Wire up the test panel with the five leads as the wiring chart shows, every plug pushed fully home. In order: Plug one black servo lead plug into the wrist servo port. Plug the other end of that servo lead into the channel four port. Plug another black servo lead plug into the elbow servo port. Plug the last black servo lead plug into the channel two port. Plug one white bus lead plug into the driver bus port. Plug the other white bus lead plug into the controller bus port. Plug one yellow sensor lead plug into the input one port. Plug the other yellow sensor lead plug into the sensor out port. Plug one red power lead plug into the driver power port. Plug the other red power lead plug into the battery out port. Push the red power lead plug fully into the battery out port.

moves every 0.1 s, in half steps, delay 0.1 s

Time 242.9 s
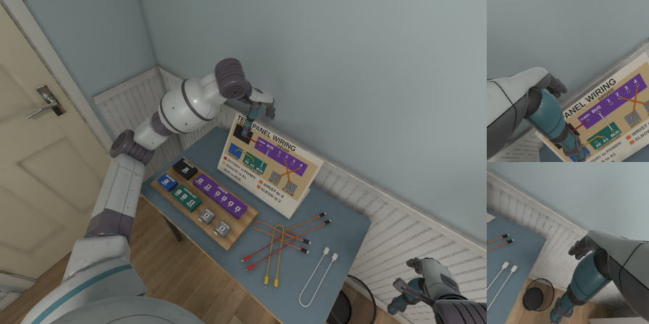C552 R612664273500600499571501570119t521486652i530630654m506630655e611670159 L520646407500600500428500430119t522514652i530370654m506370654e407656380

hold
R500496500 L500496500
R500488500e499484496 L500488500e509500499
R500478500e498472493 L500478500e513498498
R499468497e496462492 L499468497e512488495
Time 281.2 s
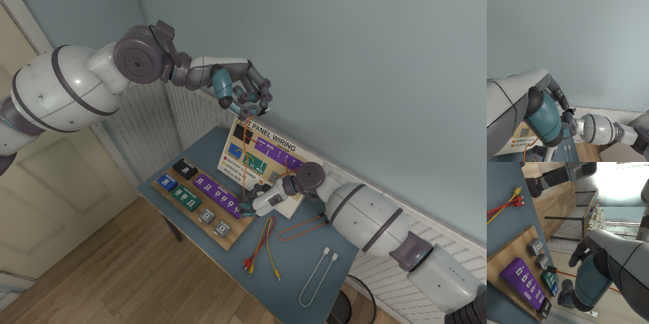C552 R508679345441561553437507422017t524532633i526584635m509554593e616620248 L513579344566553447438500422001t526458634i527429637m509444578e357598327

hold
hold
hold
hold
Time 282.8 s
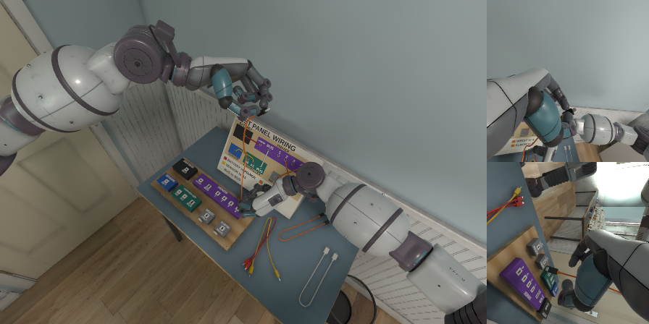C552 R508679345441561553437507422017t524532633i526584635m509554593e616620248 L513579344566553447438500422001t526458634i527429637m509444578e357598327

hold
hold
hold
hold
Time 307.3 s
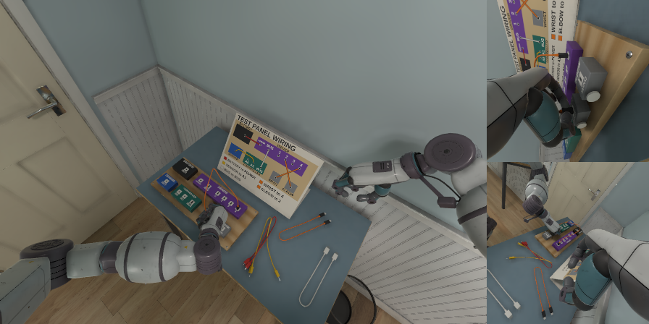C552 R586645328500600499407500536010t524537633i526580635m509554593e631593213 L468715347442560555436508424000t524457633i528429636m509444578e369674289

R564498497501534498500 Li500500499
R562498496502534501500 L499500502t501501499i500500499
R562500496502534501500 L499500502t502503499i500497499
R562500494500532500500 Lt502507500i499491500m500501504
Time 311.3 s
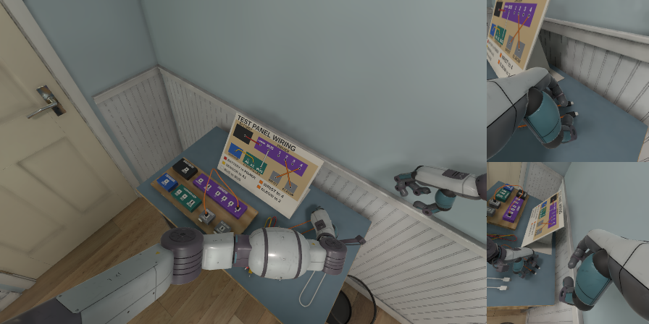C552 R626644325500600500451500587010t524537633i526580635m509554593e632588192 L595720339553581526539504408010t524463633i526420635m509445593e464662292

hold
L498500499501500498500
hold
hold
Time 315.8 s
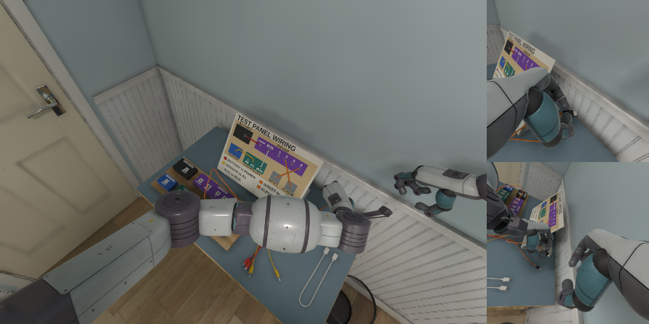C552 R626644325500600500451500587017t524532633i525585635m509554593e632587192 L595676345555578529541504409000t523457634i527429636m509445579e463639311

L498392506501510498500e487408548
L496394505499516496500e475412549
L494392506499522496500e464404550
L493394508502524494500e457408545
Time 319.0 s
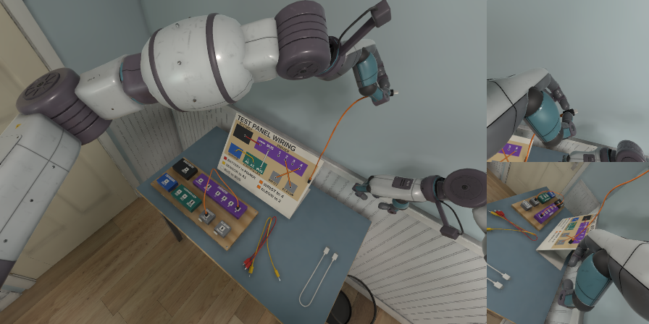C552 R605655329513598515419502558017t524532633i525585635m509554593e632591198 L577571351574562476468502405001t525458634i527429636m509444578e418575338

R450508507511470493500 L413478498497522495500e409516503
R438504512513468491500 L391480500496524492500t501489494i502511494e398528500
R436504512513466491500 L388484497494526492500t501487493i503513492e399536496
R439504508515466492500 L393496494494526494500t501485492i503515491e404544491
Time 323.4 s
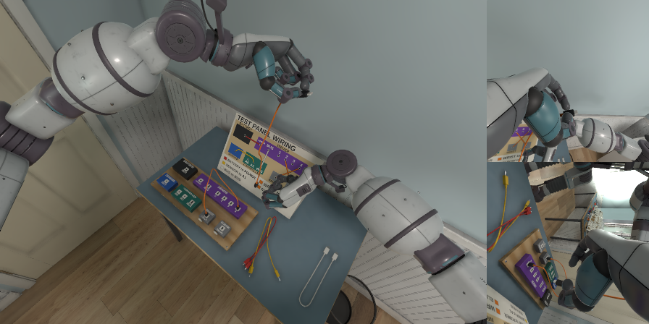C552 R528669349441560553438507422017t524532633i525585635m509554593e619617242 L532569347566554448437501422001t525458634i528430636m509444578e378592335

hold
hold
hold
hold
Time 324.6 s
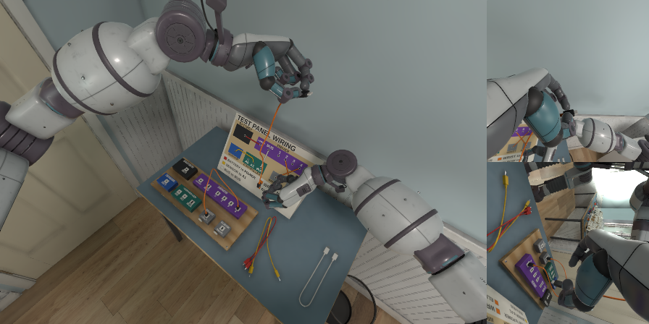C552 R528669349441560553438507422017t524532633i525585635m509554593e619617242 L532569347566554448437501422001t525458634i528430636m509444578e378592335

hold
hold
hold
hold
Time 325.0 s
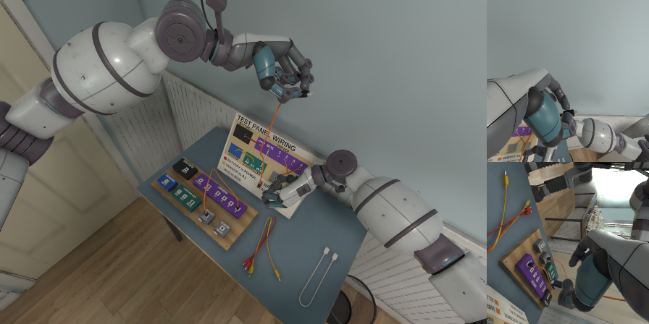C552 R528669349441560553438507422017t524532633i525585635m509554593e619617242 L532569347566554448437501422001t525458634i528430636m509444578e378592335

hold
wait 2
R494502505500506500500t500499500
R488506511501510498500
R484508512501512498500
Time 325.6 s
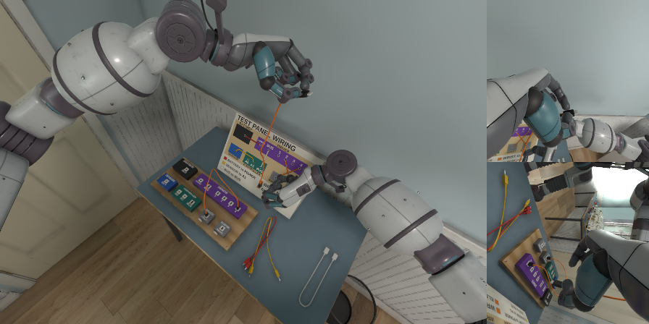C552 R528670349442560554436507423017t524532633i525585635m509554593e619617242 L533569347566554448437501422001t525458634i528430636m509444578e378592335

R481508513500514500500
R481508515500516500500
R481508515501514498500
R483508516501514498500
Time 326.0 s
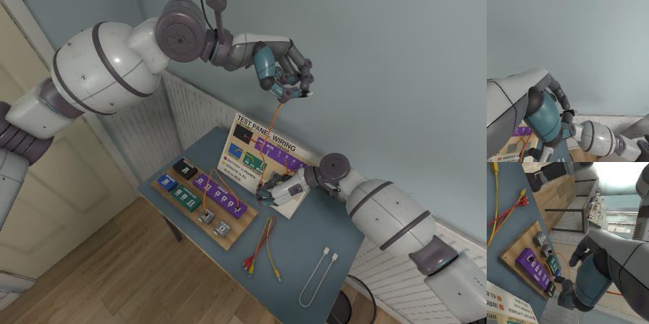C552 R524672353448561560429508430018t524531633i525585635m509554593e619618243 L532570347566554448437501422001t525458634i528430636m509444578e378592335

R482506517502514501500
R485502516502510501500e497498510
R487500515e496496513
R493498510500502500500
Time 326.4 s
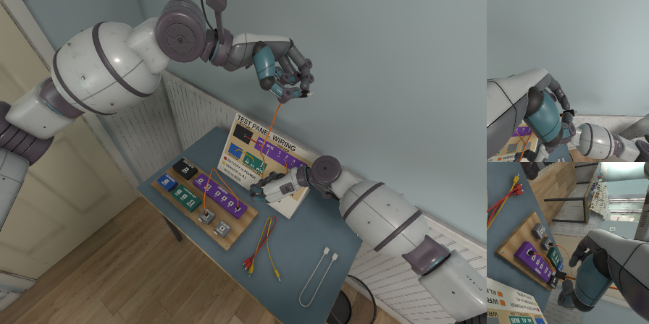C552 R520673356454561565423509437018t524531633i525585635m509554593e618619245 L532570347566554448437501422001t525458634i528430636m509444578e378592335

R497502503
hold
hold
R501508498
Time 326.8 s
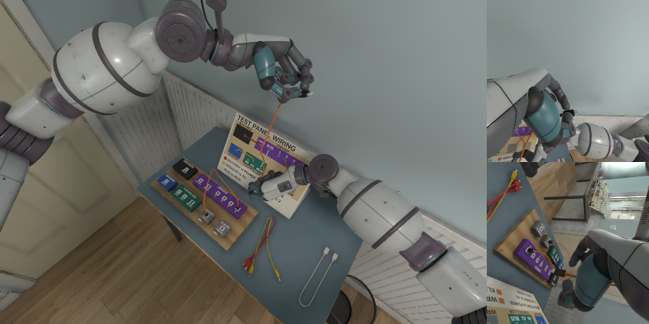C552 R519673358455561565422509438018t524531633i525585635m509554593e617619246 L532570347566554448437501422001t525458634i528430636m509444578e378592335

R503514499
R503516499502500501500
R503512499
R500508500
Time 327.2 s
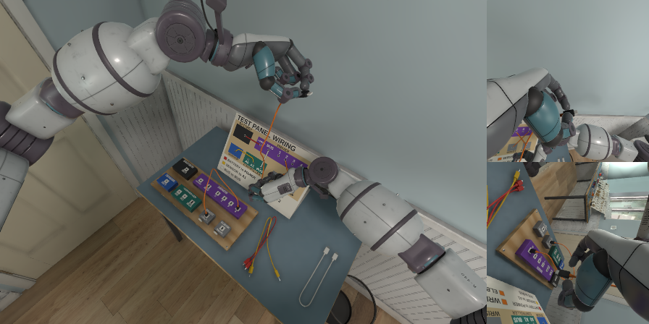C552 R520676357455561565422509438018t524531633i525585635m509554593e617620245 L532570347566554448437501422001t525458634i528430636m509444578e378592335

R500502500t500501500i500498500
R502500501i500499500
R505500504t501504499i501496499m500500498
Rt500501500i500499500m499500500
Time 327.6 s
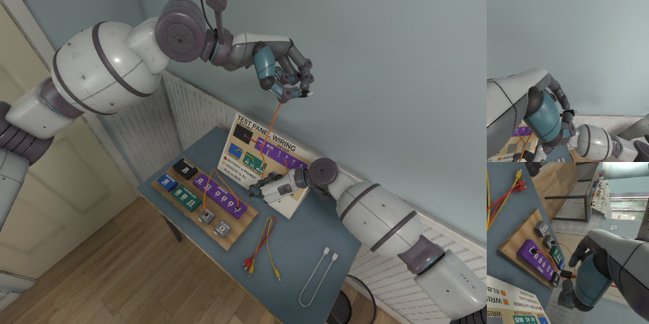C552 R520676358455560566422509438017t524532633i525584635m509554593e617621245 L532569347566554448437501422001t525458634i528430636m509444578e378592335

Rt500504500i500496500m500500501
Ri500496501m500500501
Rt500503500i501495500
Rt500503500i501495500
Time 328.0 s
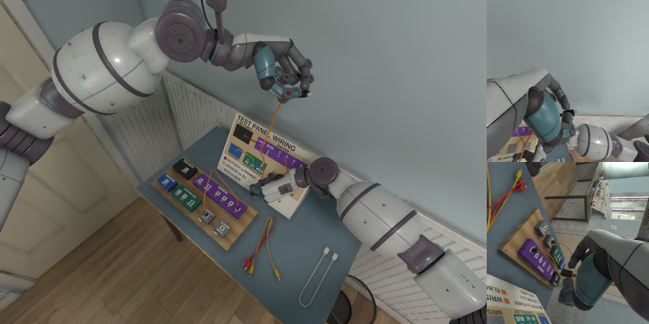C552 R520676358455560566422509438011t524536633i526579636m508554593e617621245 L532570347566554448437501422001t525458634i528430636m509444578e378592335

Ri501495500
Rt500502500i500495500
Rt500503500i500495500 Lt503489494
Rt500503500i501495500
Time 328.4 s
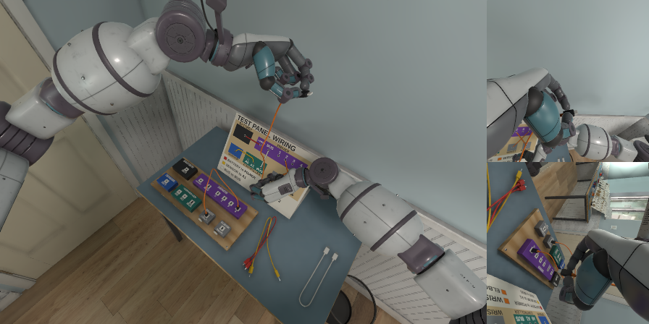C552 R520676358455560566422509438005t524539633i527573636m508554593e617621245 L532570347566554448437501422001t525458634i528430636m509444578e378592335

Rt500504500i501495500
Rt500505498i501494497m500500499
Rt501513494i502487493m500500496
Rt503520490i504481488
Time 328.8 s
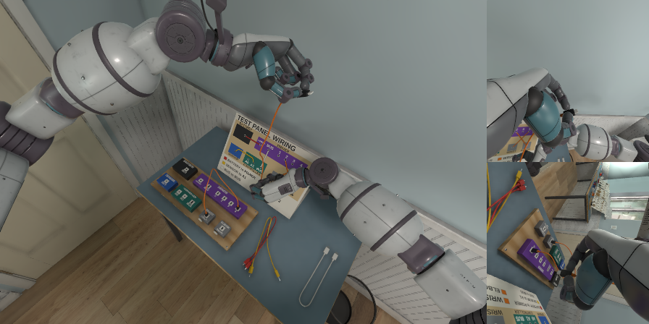C552 R520676358455560566422509438002t524540633i527570636m508554592e617621245 L532569347566554448437501422001t526458634i528430636m509444578e378592335

Rm500500496
Rm500500496
Rm500500496
Rm500500496
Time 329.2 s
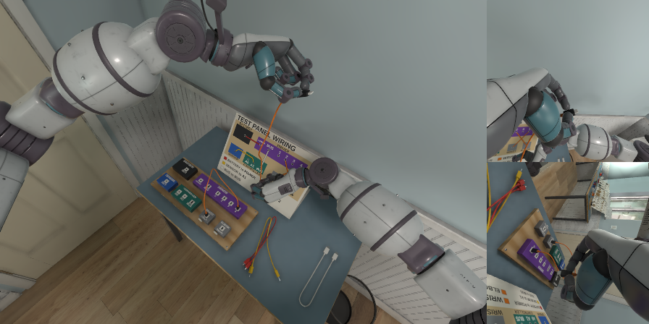C552 R520676358455560566422509438000t523542632i527569635m509555587e617621245 L532569347566554448437501422001t526458634i528430636m509444578e378592335

hold
Rm500500496
R498502499 L497502501
R491516503499498502500m500500496 L484518504
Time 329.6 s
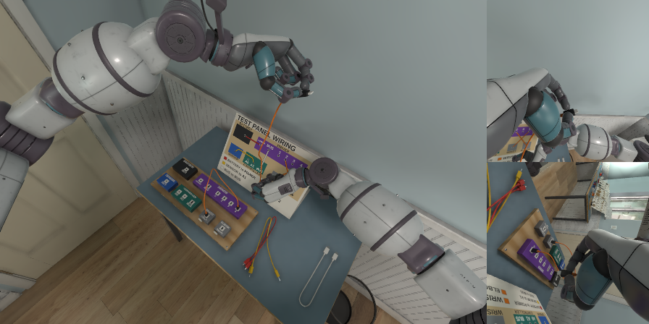C552 R520676358455560566422509438000t523542632i527569635m509555582e617621245 L532570347566554448437501422001t526458634i528430636m509444578e378592335

R477532506497496503500 L466538508e464520487
R455550511494492506500m500501498 L447558515
R433554519493488510500e455542551 L434568517t501490495
R418558521490488512500e446546561 L430578518
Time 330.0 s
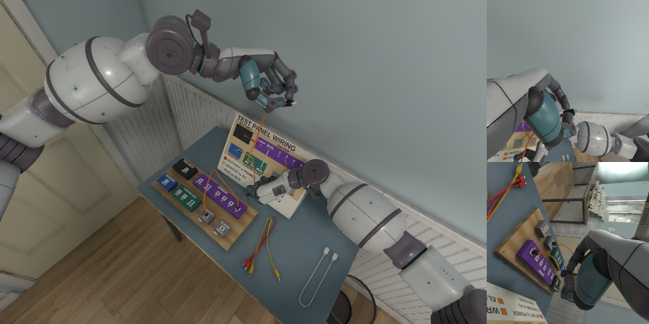C552 R513684359449560561425504434000t523542632i527569635m509555579e613625249 L524579349566554448438501422001t526458634i528430636m509444578e371597332

R413548523491488510500e439546563 L431576519
R414552522489486509500e432550563 L433578515
R421558519488486511500e428550557 L433576515
R439566515491488510500e432546544 L439568515
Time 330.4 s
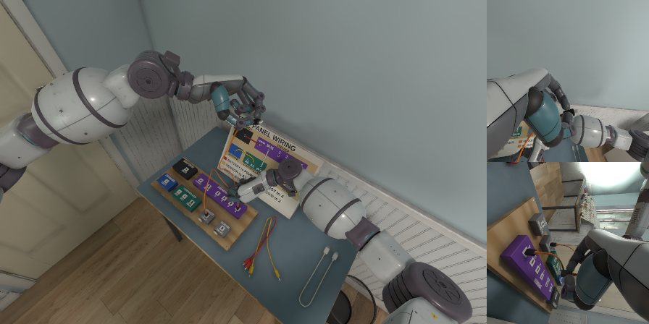C552 R494696364438560550433492427000t523542632i527569635m509555579e599636263 L509596352566554448438501422001t526458634i528430636m509444578e356608324

R459564512491492508500e442540532 L448556513
R477554506494494505500e459530519 L464544508
R492540500497498503500e477522507 L477532506
R500516500 L489512503
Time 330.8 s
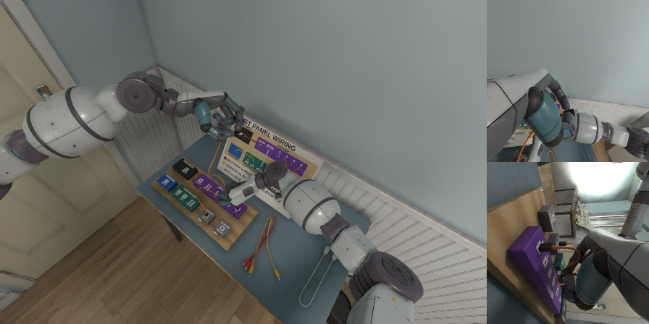C552 R486709365432559543438484423000t523542632i527569635m509555579e586645271 L499608355566553448438501422001t526458634i528430636m509444578e347615317

R503508499
R500502500501500498500
R500500500
hold
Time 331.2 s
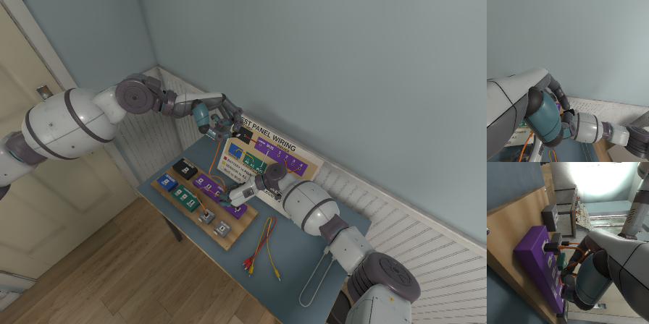C552 R486710365432559543438484423000t523542632i527569635m509555579e585646271 L498609355566554448437501422001t526458634i528430636m509444578e346615316

hold
hold
R498502499508498502500
R496506499514496502500
R496508499510498501500
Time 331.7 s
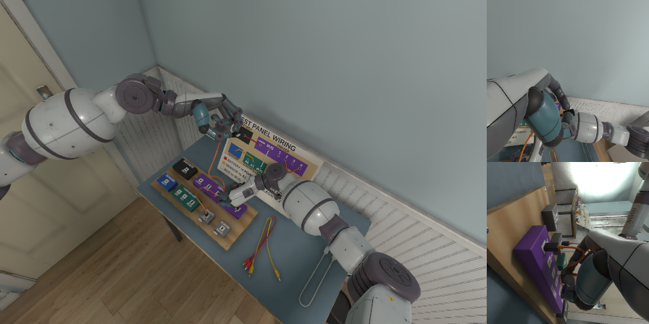C552 R486710365431558544438485423000t523542632i527569635m509555579e585647271 L498609355566554448437501422001t526458634i528430636m509444578e346615316

R498506499
R500506500
R500506500
R500506500
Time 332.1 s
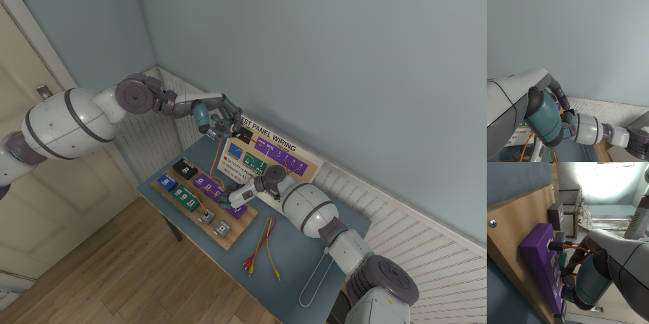C552 R485712365431556546439488421000t523542632i527569635m509555579e585648270 L498609355566554448437501422001t526458634i528430636m509444578e346615316

R500508500
R500508500
R499510502
R499512502
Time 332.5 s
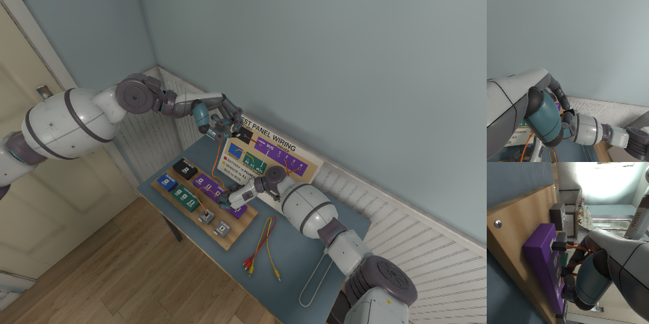C552 R485713365431556546439488422000t523542632i527569635m509555579e585649270 L498609355566554448437501422001t526458634i528430636m509444578e346615316

R499512502
R499516502
R499518502
R499520502
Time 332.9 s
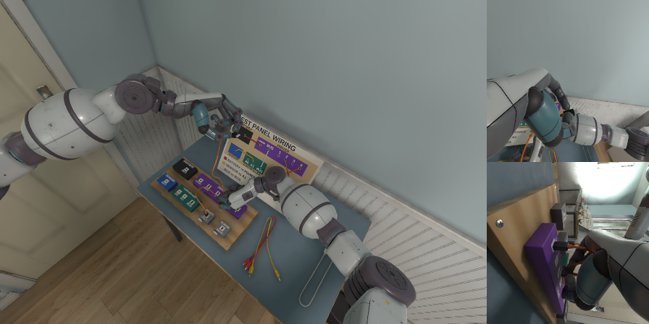C552 R485714365431556546439488422000t522542632i527570635m509555579e584649270 L498609355566554448437501422001t526458634i528430636m509444578e346615316

R499520502
hold
hold
hold
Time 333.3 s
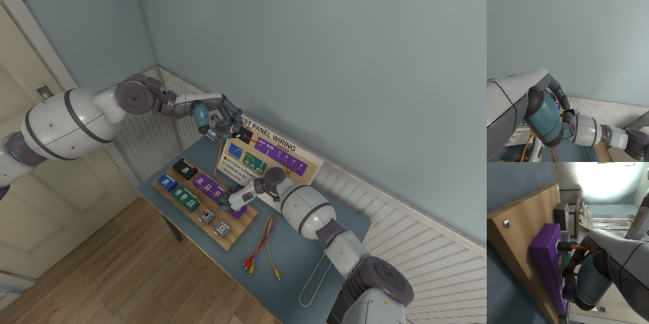C552 R485715365431556546439488422000t521542632i527570635m509555579e583650270 L498609355566554448437501422001t526458634i528430636m509444578e346616316

hold
R499508502
R498506499t505518492
R498504499t504513495i502488493m500500503
R498502499t503503499i500500498m500498508
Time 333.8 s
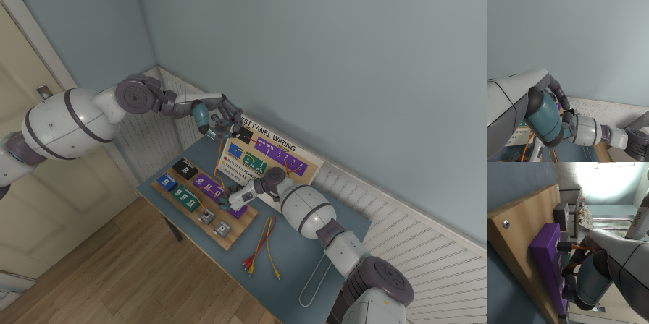C552 R485715365431556546439488422000t522542632i527570635m509555579e584650270 L498609355566554448437501422001t526458634i528430636m509444578e346615316

Rt502495501i499509500m500499509e499496504
Rt503494501i499510500m500500508 L500500500
Rt502494501i499510500m500500503 Lt500490495
Rt501497501i500504500m500500505
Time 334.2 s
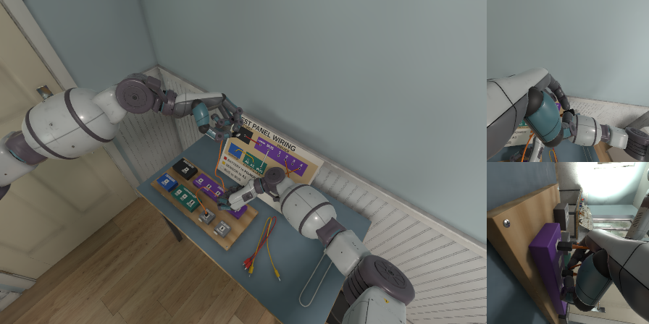C552 R485715365431556545439488421008t524538633i526578635m509554589e584649270 L498609355566554448437501422001t526458634i528430636m509444578e346615316

hold
Rt500501500i500499500m500501505
hold
R501496498
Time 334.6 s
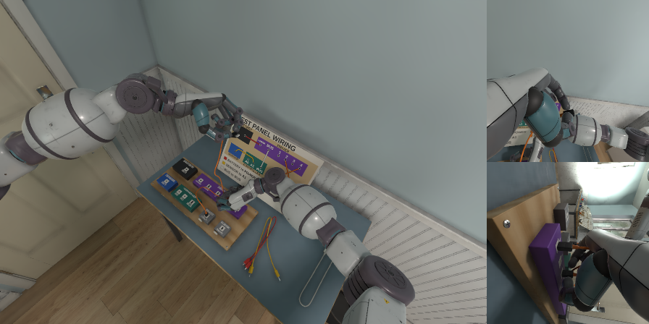C552 R485715365431556546439488422011t525536633i526581635m509554593e584649270 L498609355566554448437501422001t525458634i528430636m509444578e346615316

R508476494
R519454487
R534434479498500499500m500500499e549464477
R547426470496502499500e561456471 L503504497
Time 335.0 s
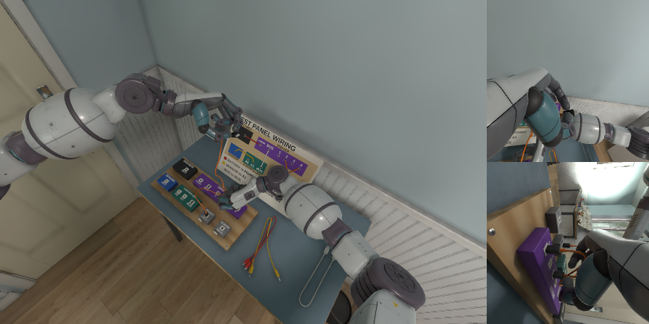C552 R488708363431556546439488422010t525537633i526580635m509555595e587647268 L498609355566554448437501422001t525458634i528430636m509444578e346615316

R558426468494512494500e572446457 L517514486499496502500
R567434466490520486500e577438448 L530528476501492503500
R576444465486524483500e572434445 L540538464505490504500
R581458462484526485500e566438443 L544552459505486506500
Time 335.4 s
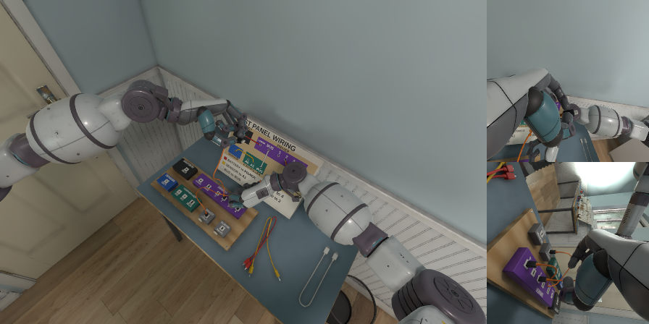C552 R501693357441564550429490430010t525537633i526580635m509555594e603635259 L502613352567555451440501420001t525458634i528430636m509444578e346616317

R586468466484526485500e558440441 L544556459505484506500t502489495i501510494
R590478467484526485500e551444443 L539560462505482506500
R591484469483526486500e544448445 L529564467505482506500
R592492468481524488500e537454447 L520572469505484506500t502487493i502512493
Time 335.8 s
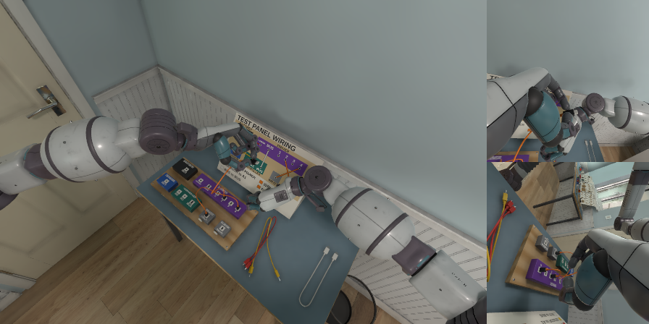C552 R521687349461576552415492448010t525537633i526580635m509555594e616622246 L511626343570559461451501413001t525458634i527430636m509444578e349618318

R591492469481524488500e532458449 L515572473505484506500t502489494i502510494
R591494469481526488500e528460450 L507576477505482506500t502487493i502512493
R591498469478526489500e524464451 L500582481504482508500t502485492i502514492
R592492472478526491500e520464454 L495576484504484508500t502483491i502515491
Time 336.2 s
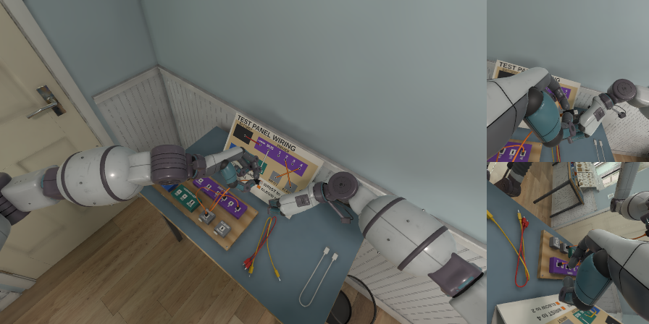C552 R542686342477586546406493466010t525537633i526580635m509555594e624612234 L514643338572563472462502408001t525458634i527430636m509444578e352630315

R592492472478526491500e518466455 L490578486504484508500t503481490i504517490
R592488472478526491500e517468457 L485582487502484507500t503479489i504519488
R588472473479526494500e515466459 L484578491502482507500
R582460473476526495500 L481580492502482507500
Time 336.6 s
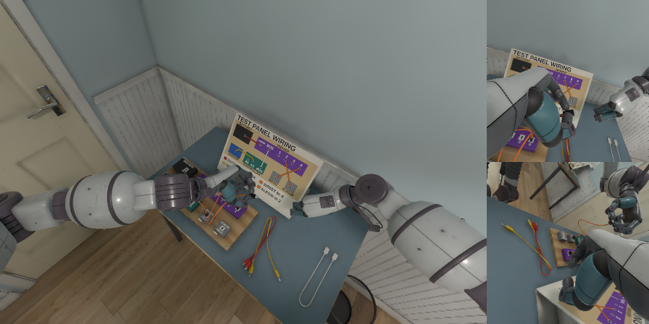C552 R563684335491594534401495487010t525537633i526580635m509555594e628604224 L511660336571568482473502404001t524458634i527430636m509444578e352642308

R571438480476528495500 L481574492504484508500
R555426484476528497500 L477578493504484508500
R535412490475526499500 L476578495502482507500e497544461
R520404496477526499500 L476578495502482507500e499538464
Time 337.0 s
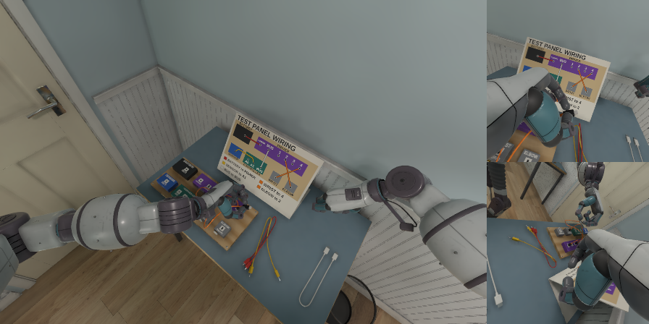C552 R578670330499598518400497508010t525537633i526580635m509555594e630597216 L506677335569572492485503401001t524458634i528430637m509444578e351653299

R511408499477524499500 L476578495501484509500e499538462
R504418499479522502500 L476578495501484509500e502540461
R500436500485516502500 L476578497500482506500t503481489i503517489e502538461
R500452500491510501500 L478576497500482506500i503518488e503536463
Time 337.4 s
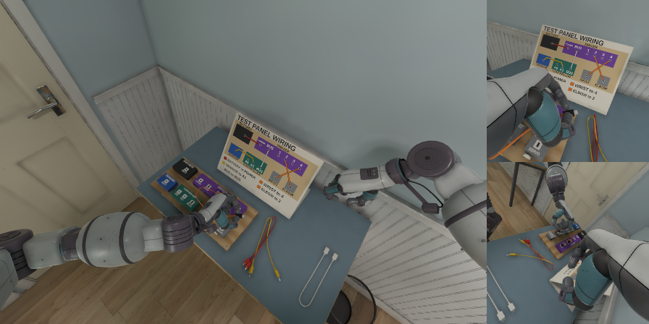C552 R580650329500600503403499526010t525537633i526580635m509555594e631592216 L501694334566575501498504400001t524458634i528430637m509444578e350661291

R500474500 L478574495501484509500i503517489e507534464
L480570496501486509500i503518489e508532467
L486556498501490504500t503480489i503519488e506524475
R499500502 L492538500499494502500t502483491i502516490e503514484
